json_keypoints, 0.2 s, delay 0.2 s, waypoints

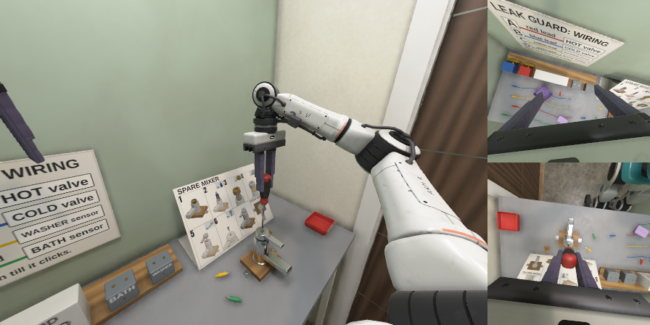R 408 -433 319, -4 1 -100, 8 100 0, 31. L 567 63 459, 31 -8 -95, 33 -93 18, 128. Base. Camera 136 -66 554, 66 -67 -33, -71 -70 0
{"right": {"points": [412.3, -433.8, 439.4, 405.9, -458.6, 319.4, 409.8, -407.9, 319.5]}, "left": {"points": [530.4, 73.1, 573.0, 591.5, -5.2, 472.8, 542.9, 131.9, 445.5]}, "base": [0.0, 0.0, 0.000]}

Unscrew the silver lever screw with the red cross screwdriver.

{"right": {"points": [410.3, -436.3, 441.1, 399.9, -438.7, 321.2, 415.5, -426.0, 321.2]}, "left": {"points": [530.8, 73.5, 573.1, 590.9, -5.3, 472.8, 543.2, 132.1, 445.5]}, "base": [-0.3, 0.0, 0.000]}
